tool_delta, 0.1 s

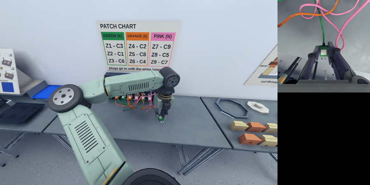R 122 432 331, 1 100 0, 98 -1 22, 24. Base. Camera 1360, 0 62 78, 100 0 0

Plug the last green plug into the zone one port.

R509478473501500545476
